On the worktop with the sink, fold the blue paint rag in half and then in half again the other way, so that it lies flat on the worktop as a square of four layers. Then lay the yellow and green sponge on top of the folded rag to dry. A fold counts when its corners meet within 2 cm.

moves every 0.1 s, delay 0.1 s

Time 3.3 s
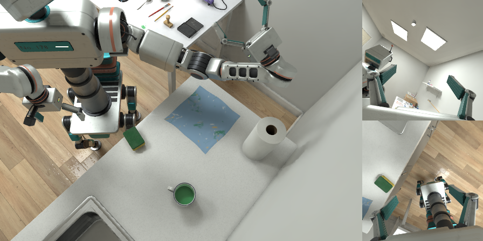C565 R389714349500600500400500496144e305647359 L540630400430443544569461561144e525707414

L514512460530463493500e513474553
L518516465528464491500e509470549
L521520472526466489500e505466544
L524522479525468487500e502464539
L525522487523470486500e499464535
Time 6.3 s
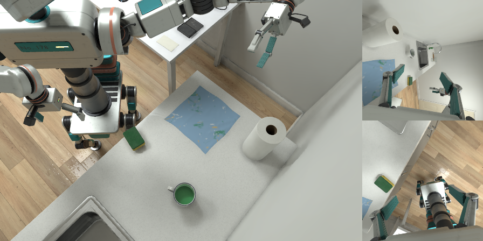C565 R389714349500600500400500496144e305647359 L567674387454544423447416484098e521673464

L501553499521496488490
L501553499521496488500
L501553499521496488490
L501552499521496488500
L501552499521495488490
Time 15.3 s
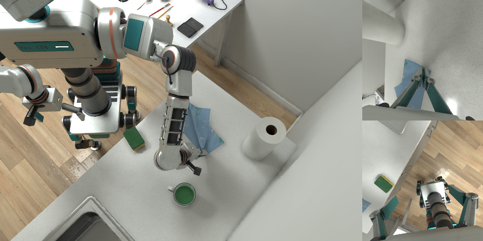C565 R388714349500600500400500496144e305647359 L526762329557577530438564455004e498665379

L496495498500500500513
L493490496
L491486494500500500504e497495500
L491483494497500503500e503493507
L492482495495500507507
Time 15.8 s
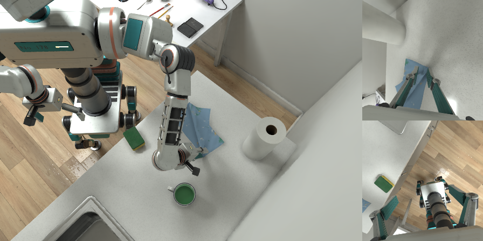C565 R388714349500600500400500496144e305647359 L524759328557577530438564455027e497664379

L495480501491500512500
L497478508490501516500
L502480526491505518500
L506485544495509518500
L509493555497511517500e543512580
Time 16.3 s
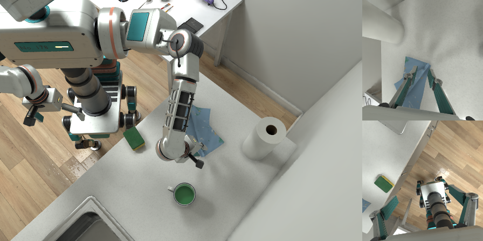C565 R388714349500600500400500496144e305647359 L522750330543588521428548450034e507660393

L510498557499510515500e539525578
L509501552500509512500e532532570
L508501543501508510500e523532556
L507501537501507508500e515526545
L506501533501506507500e509517539
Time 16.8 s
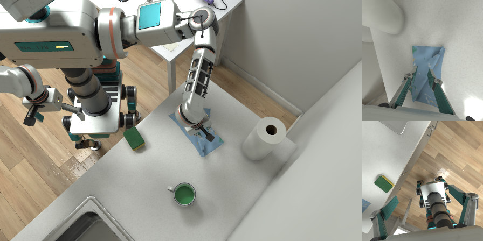C565 R389714349500600500400500496144e305647359 L527748351526596512413529460034e523669425

L506501532501505506500e503503535
L507500535501506507500e497487535
L509500540501506508500e490471538
L510499544501507509500e487468541
L511500551500508511500
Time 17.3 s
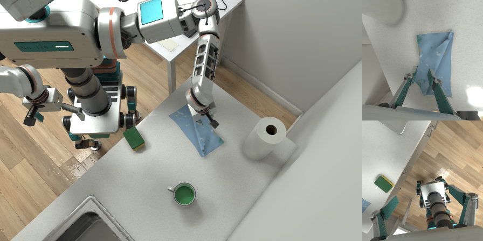C565 R388714349500600500400500496144e305647359 L530748367516598510406518470034e523667445

L512500558500509513500
L512500558500509513500
L510499551500508511500
L507499535500506508500
L504500519
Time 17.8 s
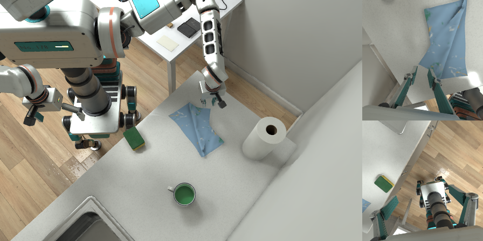C565 R388714349500600500400500496144e305647359 L534748387502600508402503481034e517659461

hold
hold
hold
hold
L501507496
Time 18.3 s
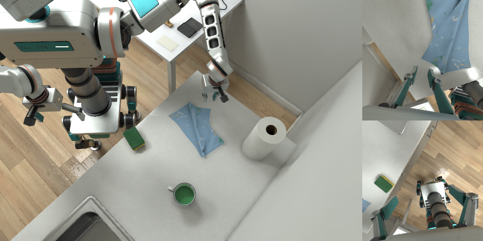C565 R388714349500600500400500496144e305647359 L535748392498600509401500484034e516658464

L501516493500499500500
L502526489500498500500
L503531487
L503531489
L501527492
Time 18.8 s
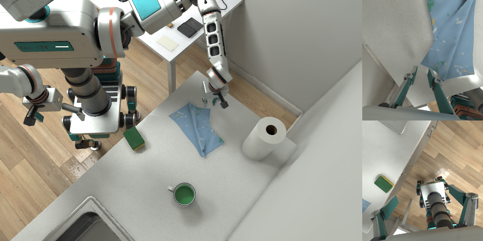C565 R389714349500600500400500496144e305647359 L536757388498600509402499482034e519662460

L500523496
L500518498
L500512499
hold
hold
